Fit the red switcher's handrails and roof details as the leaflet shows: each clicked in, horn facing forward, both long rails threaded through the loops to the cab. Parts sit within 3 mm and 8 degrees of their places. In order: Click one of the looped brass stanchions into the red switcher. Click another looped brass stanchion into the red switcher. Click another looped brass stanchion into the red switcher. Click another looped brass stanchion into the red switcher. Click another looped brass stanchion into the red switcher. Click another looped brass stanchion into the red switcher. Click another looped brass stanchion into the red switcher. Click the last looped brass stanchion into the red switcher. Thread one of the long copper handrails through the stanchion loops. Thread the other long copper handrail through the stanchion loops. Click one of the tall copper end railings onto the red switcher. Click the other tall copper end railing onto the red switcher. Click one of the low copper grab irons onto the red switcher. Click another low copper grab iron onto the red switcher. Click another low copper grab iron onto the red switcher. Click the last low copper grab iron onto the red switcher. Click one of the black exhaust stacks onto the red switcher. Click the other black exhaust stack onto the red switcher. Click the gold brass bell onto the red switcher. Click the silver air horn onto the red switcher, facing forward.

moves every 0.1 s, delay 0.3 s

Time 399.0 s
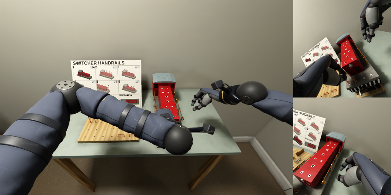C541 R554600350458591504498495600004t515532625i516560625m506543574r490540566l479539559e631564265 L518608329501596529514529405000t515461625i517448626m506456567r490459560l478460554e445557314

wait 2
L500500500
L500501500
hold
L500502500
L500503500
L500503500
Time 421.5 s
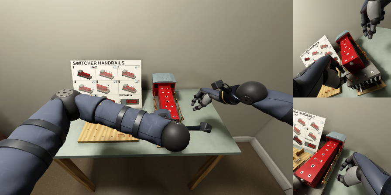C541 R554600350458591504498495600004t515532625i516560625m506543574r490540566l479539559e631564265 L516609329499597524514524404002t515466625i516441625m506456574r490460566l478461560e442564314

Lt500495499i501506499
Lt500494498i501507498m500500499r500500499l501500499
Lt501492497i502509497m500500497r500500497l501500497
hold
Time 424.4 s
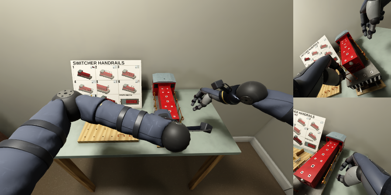C541 R554600350458591504498495600004t515532625i516560625m506543574r490540566l479539559e631564265 L517609329499597524514524404000t515456623i517449625m507455564r490458558l479459553e443564314

L505500500
L502501500
L500502500
L500503500
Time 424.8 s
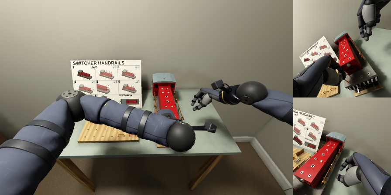C541 R554600350458590504498495600004t515532625i516560625m506543574r490540566l479539559e630564265 L520609329499597524514524404000t515456623i517449625m507455564r490458558l479459553e446565314

L500504500
L500505500e501499500
L500506500
L499507500
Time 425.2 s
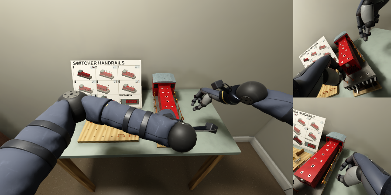C541 R554600350458591504498495600004t515532625i516560625m506543574r490540566l479539559e631564265 L520610329499597525514524404000t515456623i517449625m507455564r490458558l479459553e446565314

L499509500499500500500
hold
L499509501
hold
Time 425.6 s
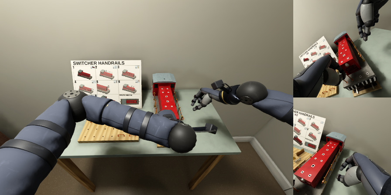C541 R554600350458590504498495600004t515532625i516560625m506543574r490540566l479539559e631564266 L520611329500597525514525404000t514455623i516448625m507455564r490458558l479459553e446565314

L499509501
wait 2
L499507501t501499500i501507498
L499504501t501500500i501506498
L499501501m500501501r499500501
L499498500t501500500i501505498m500501502l500500501
L499498500t501502501i500502499m500501503r500500502
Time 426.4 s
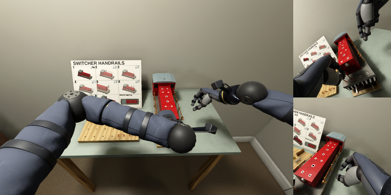C541 R554600350458590504498495600004t515532625i516560625m506543574r490540566l479539559e631564266 L520610329500597525514525404000t514454622i516447626m507455564r490458558l479459553e446565314

L499498500t501506501i500497500m500500506r500502503l500500502
L498500499503500500500t500509501i499493500m500501507r500501506l501502504
L497501499506500500500t500508501m500500506r500501505
L496504499506500500500m500500502r500500504l500501503
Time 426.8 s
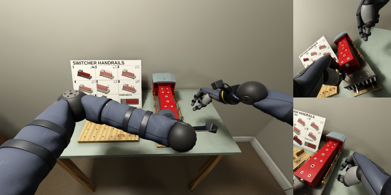C541 R554600350458590504498495600004t515532625i516560625m506543574r490540566l479539559e631564265 L520609329500597524514524404000t515458623i517447625m507456568r490459560l478459554e446564314

L496505499505500500500m500500501
L497504499l500500502
L499501500501500500500r500500501
hold
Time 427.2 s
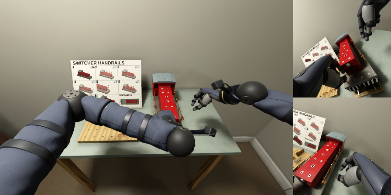C541 R554600350458590504498495600004t515532625i516560625m506543574r490540566l479539559e631564265 L518611329500595532514532406001t515465624i516442625m507457574r490460565l479461558e445565314

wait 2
Lt500495500i500504500
hold
Lt500495500i500504500
Lt500495500i500505500
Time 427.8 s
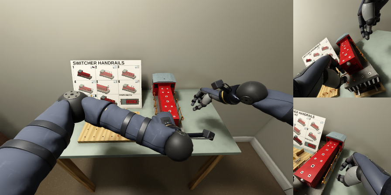C541 R554600350458590504498495600004t515532625i516560625m506543574r490540566l479539559e631564265 L518611329499594533514532406000t515465624i516442625m507457574r490460566l479461559e445565314

L499500500t501500500
Lt501497498i501504498m500500499r500500499l500500499
Lm500500497r500500497l500500498
Lt500492498i501504498
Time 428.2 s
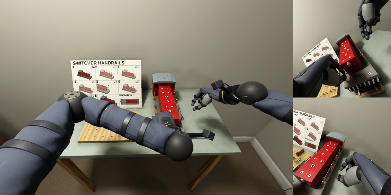C541 R554600350458590504498495600004t515532625i516560625m506543574r490540566l479539559e631564265 L518611329500594533514533406000t515460625i516445626m507457574r490460566l479461559e445565314

Lm500500497r500500497l500499498
hold
L500500500
Lt501496499i501507498r500499499l501500499
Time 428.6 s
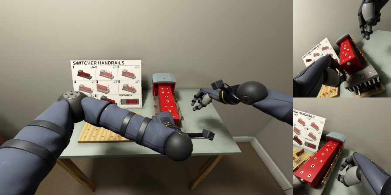C541 R554600350458590504498495600004t515532625i516560625m506543574r490540566l479539559e631564265 L518611329499594533514533406000t515460624i517446625m507457571r490460564l478461557e445565314

L500499500
hold
L500499500
hold
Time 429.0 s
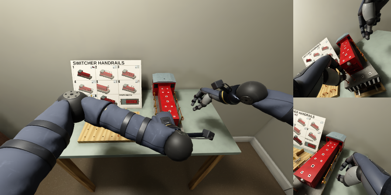C541 R554600350458590504498495600004t515532625i516560625m506543574r490540566l479539559e631564265 L518611329499594533514532406000t515459624i516445626m507457570r490459562l479460556e445565314

hold
hold
hold
hold
hold
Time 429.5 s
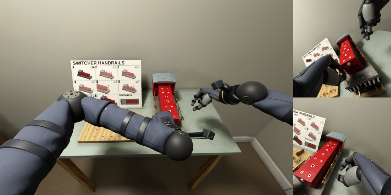C541 R554600350458590504498495600004t515532625i516560625m506543574r490540566l479539559e631564265 L518611329499594533514532406000t515460625i517446626m507457570r490459562l479460556e445565314

hold
L500499500
hold
L500499500
L500499500
L500498500
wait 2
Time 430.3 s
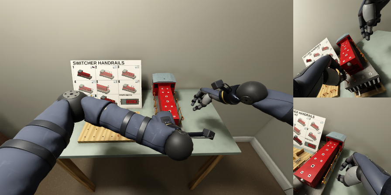C541 R554600350458590504498495600004t515532625i516560625m506543574r490540566l479539559e631564265 L518610329499594533514532406000t515460625i517446626m507457570r490459562l479460556e445565314

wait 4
L500501499
Lt501496499i501504499
Lt500499500i500501500
Lt500501500i500499500
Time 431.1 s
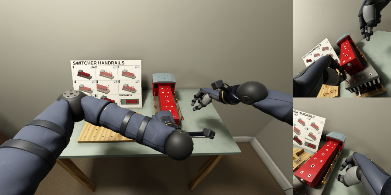C541 R554600350458590504498495600004t515532625i516560625m506543574r490540566l479539559e631564265 L518610329499594533514532406000t515460625i517446626m507457570r490459562l479460556e445565314

Lt500502500i500498500
Lt500503500i500497500
Lt500504500i499496500
Lt500504500m500500502r500500502l500500502
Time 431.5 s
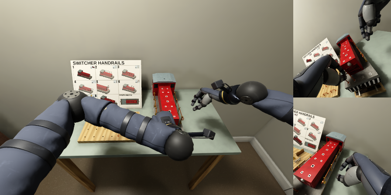C541 R554600350458590504498495600004t515532625i516560625m506543574r490540566l479539559e631564265 L518610329499594533514532406000t515461625i517445626m507457570r490459562l479460556e445565314

hold
Lm500500502r500500502
Lm500500502r500500502l500500502
Lm500500502
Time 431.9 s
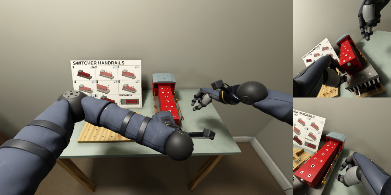C541 R554600350458590504498495600004t515532625i516560625m506543574r490540566l479539559e631564265 L518610329499594533514532406001t515465625i516441626m507457571r490459563l479460557e445565314

Ll500501501
Lr500501501l500501501
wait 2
L500497499
L500495498
L499493498e500493501
L498493498
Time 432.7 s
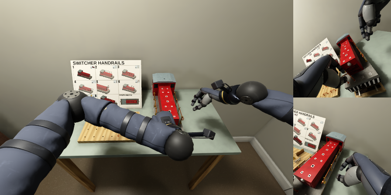C541 R554600350458590504498495600004t515532625i516560625m506543574r490540566l479539559e631564265 L518610329499594533514532406002t515466625i516441626m507457574r490460566l479461560e445565314

hold
hold
hold
L500504500503500500500
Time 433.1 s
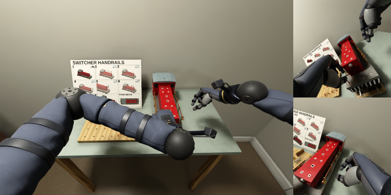C541 R554600350458590504498495600004t515532625i516560625m506543574r490540566l479539559e631564265 L518607328500594533514533406002t515466625i516441626m507457574r490460566l479461560e445562314

L501507501505500500500
L501508501505500500500
L501507501505500500500
L501505501
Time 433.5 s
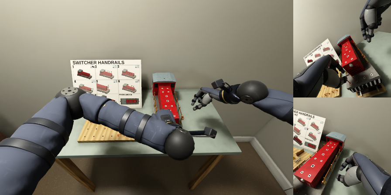C541 R554600350458591504498495600004t515532625i516560625m506543574r490540566l479539559e631564265 L518608328500594535514535407002t515466625i516441626m507457574r490460566l479461560e446563314

L500503500
hold
hold
Lt500494500i500506500
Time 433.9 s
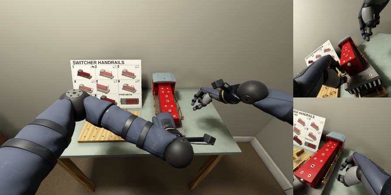C541 R554600350458590504498495600004t515532625i516560625m506543574r490540566l479539559e631564265 L518610329499591540514540409002t515466625i516441626m507457574r490460566l479461560e447564314

Lt500493500i501507500
Lt500493499i501508499
Li501506499
Lt501493497i502509497m500500498r500500498l500500498
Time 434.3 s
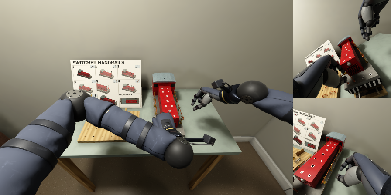C541 R554600350458590504498495600004t515532625i516560625m506543574r490540566l479539559e631564265 L518610329500592540514540409000t515463625i516443627m507457574r490460566l479461560e447564314

Li501508497m500500497r500500497l501500497
Lt501492498m500500497r500500497
Lm500500497r500500497l501499497
Lm500500497r500500497
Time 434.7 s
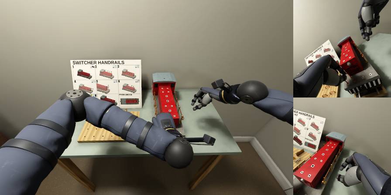C541 R554600350458590504498495600004t515532625i516560625m506543574r490540566l479539559e631564265 L518610329500592540514540409000t515461624i517448626m507457572r490460564l479461558e447564314

hold
Li501507498m500500498r500499498l500499498
L500498500
L500496500
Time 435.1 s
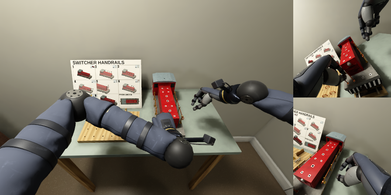C541 R554600350458590504498495600004t515532625i516560625m506543574r490540566l479539559e631564265 L518610329500592540514540409000t515460625i516447626m507457568r490460561l479460555e447564314

L500494500
L500493500
L500490500
L499488500
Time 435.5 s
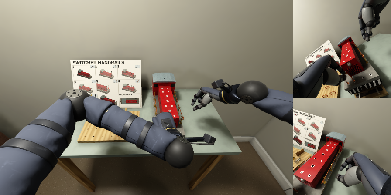C541 R554600350458590504498495600004t515532625i516560625m506543574r490540566l479539559e631564265 L518609329500592540514540409000t515460625i516447626m507457567r490459559l479459554e447563314

L499487500
L500488500e500490501
Re500499500 L500491500e502488501
Le503490500
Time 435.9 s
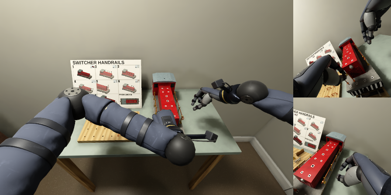C541 R554600350458590504498495600004t515532625i516560625m506543574r490540566l479539559e631564265 L518604329500592540514540409000t515460625i516447626m507457567r490459559l479459554e447561314

L500501499
L499506499
L500509500
L500511501
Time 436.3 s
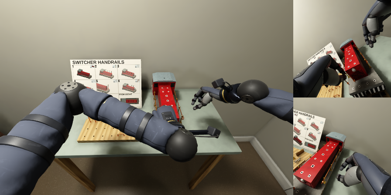C541 R554599350458590504498495600004t515532625i516560625m506543574r490540566l479539559e631563265 L518602329499592540514540409000t515460625i516447626m507457567r490459559l479459554e447558314

L500509500
L500506500e501500500
hold
hold
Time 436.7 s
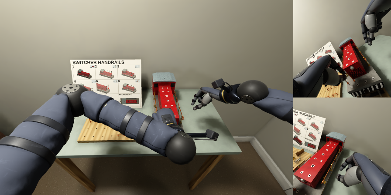C541 R554599350458590504498495600004t515532625i516560625m506543574r490540566l479539559e631563265 L518606329499592540514540409000t515460625i516447626m507457567r490459559l479459554e447560314

hold
hold
hold
hold
hold
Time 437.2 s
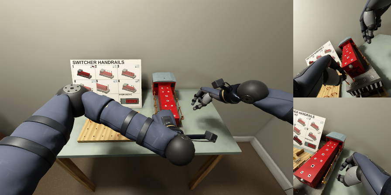C541 R554599350458590504498495600004t515532625i516560625m506543574r490540566l479539559e631563265 L518607329500592540514540409000t515460625i516447626m507457567r490459559l479459554e447559314

L499502500499500499500
L499503500498500498500
L499502500498500499500
hold
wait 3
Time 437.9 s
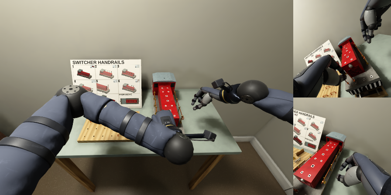C541 R554599350458590504498495600004t515532625i516560625m506543574r490540566l479539559e631563265 L518608329501592538514538408000t515460625i516447626m507457567r490459559l479459554e446560314

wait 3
L500501500
L500502500
L500502500t502493498m500499499r499499499
L500502500
L500502499
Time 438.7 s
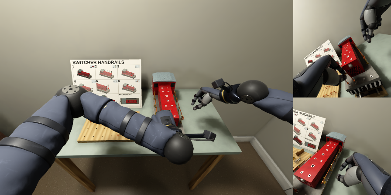C541 R554599350458590504498495600004t515532625i516560625m506543574r490540566l479539559e631563265 L518608329501592538514538408000t515460625i516447626m507457567r490459559l479459554e446560314

L500502499
L500502500
hold
hold
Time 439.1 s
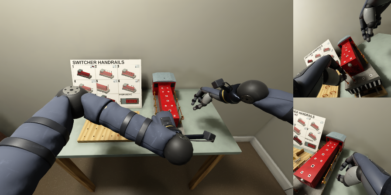C541 R554599350458590504498495600004t515532625i516560625m506543574r490540566l479539559e631563265 L518609329501592538514538408000t515460625i516447626m507456566r490458559l479459553e446561314

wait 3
Lt501496499i501504499
Lt501500500i500501500
Lt500502500i500499500
Lt500503500i500497500
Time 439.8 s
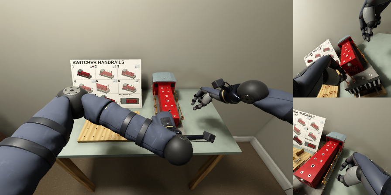C541 R554599350458590504498495600004t515532625i516560625m506543574r490540566l479539559e631563265 L518609329501592538514538408000t515460625i516447626m507456566r490458559l479459553e446561314

Lt500503500i499495500
Lt500505499i498488500m500500502r500500502l500500501
Li499490499m500501505r500500503
Lt500501500i500496499m500500505r500500504l500501502
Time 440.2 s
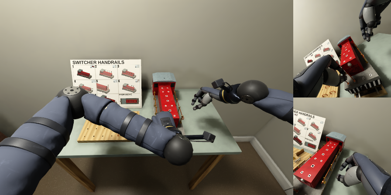C541 R554599350458590504498495600004t515532625i516560625m506543574r490540566l479539559e631563265 L518609329501592538514538408000t515464625i517447626m507456566r490458559l479459553e446561314

Lt500499500m500501504
Li500502500m499500502r500500502l500500502
Lm499500502r500500502l500500502
Lm500500502
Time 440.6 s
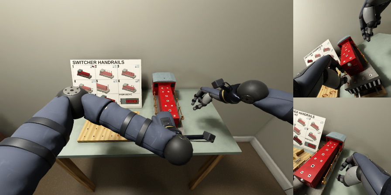C541 R554599350458590504498495600004t515532625i516560625m506543574r490540566l479539559e631563265 L518609329501592538514538408005t515467625i516439626m507456571r490459562l478460555e446561314

L500499500498500500500r500500502l500500502
L500497500494500500500r500501501
L500495501491500501500r500501501
L500494501490500501500l501501501
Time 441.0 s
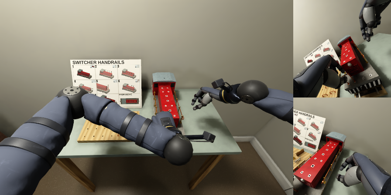C541 R554599350458590504498495600004t515532625i516560625m506543574r490540566l479539559e631563265 L518609329501593537514537408002t515466624i516440625m506457574r490459565l478460558e446561314

L500495501492500501500
hold
hold
hold
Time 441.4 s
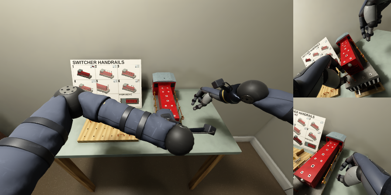C541 R554599350458590504498495600004t515532625i516560625m506543574r490540566l479539559e631563265 L518607329499597525514525404002t515466624i516440625m507457574r490460566l479461559e444561314

Lt500495500i501505500
hold
Lt500495500i501505500
Lt500495500i500505500
Lt500499500i500503500
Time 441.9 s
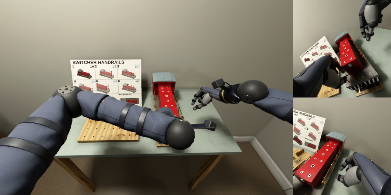C541 R554599350458590504498495600004t515532625i516560625m506543574r490540566l479539559e631563265 L518607329499597524514524404000t515463625i516444626m507457574r490460566l479461559e444561314

Lt500494498i501507498m500500498r500500499l500500499
Lt500492497i501508497m500500497r500500497l500500497
Lt500493499i500504499m500500497
Lt500495499i500501500
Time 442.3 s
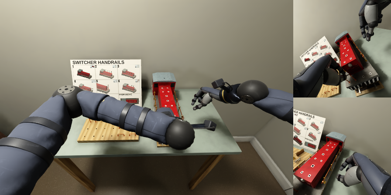C541 R554599350458590504498495600004t515532625i516560625m506543574r490540566l479539559e631563265 L518607329499597524514524404000t515460625i517448626m507457574r490460566l479461559e444561314

Lt501496499i500499500m500500501r500500501l501500501
Lt501492498i501504499m500500501
Lt501492498i501506498m500500499r500499499l500499500
Lt501493498i501504499l500500499
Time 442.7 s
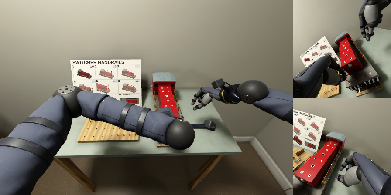C541 R554599350458590504498495600004t515532625i516560625m506543574r490540566l479539559e631563265 L518607329499597524514524404000t515460625i517449625m507457572r490460564l479461557e444561314

Lt501493498i501506498l500500499
Lt501493498m500500499r500500499
Ll500500499
Lm500500499r500500499
Lm500500499
Lm500500499r500500499
hold
Lm500500499l501499499
